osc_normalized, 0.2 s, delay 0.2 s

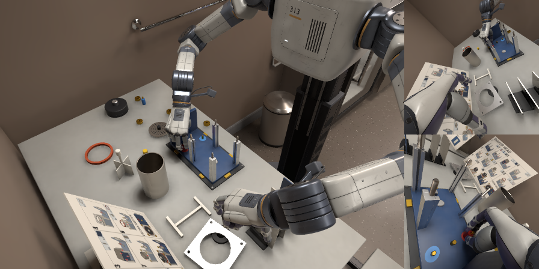R 502 -164 926, 4 4 -100, 80 60 5, 6, tips 14 35 124, 24 55 126, 5 57 125, -10 43 56, -22 42 51. L 646 227 1084, 0 0 -100, -17 99 0, 96, tips 15 12 123, 23 -106 124, 6 -106 125, -10 -41 66, -21 -39 60. Base. Camera 907 404 1678, -46 -53 -71, -73 68 -3

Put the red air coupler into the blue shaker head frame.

[0.000, 0.000, 0.000, 0.000, 0.000, 0.000, 0.90, -0.019, -0.159, 0.059, 0.019, 0.074, 0.034, -0.001, 0.070, 0.032, 0.000, 0.000, 0.000, 0.000, 0.000, 0.000, 0.000, 0.000, 0.000, 0.000, 0.000, 0.000, -1.00, 0.000, 0.000, 0.000, 0.000, 0.000, 0.000, 0.000, 0.000, 0.000, 0.000, 0.000, 0.000, 0.000, 0.000, 0.000, 0.000, 0.000, 0.000]
